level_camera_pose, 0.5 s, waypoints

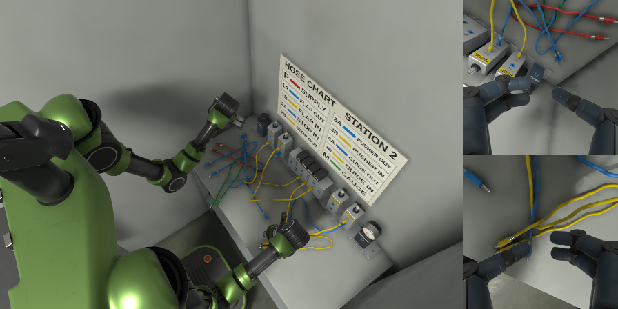R 87 1196 328, 19 97 12, 95 -15 -28, 23, tips 0 -21 130, 12 19 130, -12 19 131. L -86 1033 794, 33 92 21, -86 19 47, 25, tips 0 22 130, 12 -20 131, -12 -20 131. Base. Camera 1277, -8 85 52, 100 10 0
R522799332519597512595485472023t500500500i500500500m500500500 L478758449533592521414519547025t500500500i500500500m500500500 B500500500

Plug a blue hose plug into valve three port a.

R518806330506600504588497452023i500499500
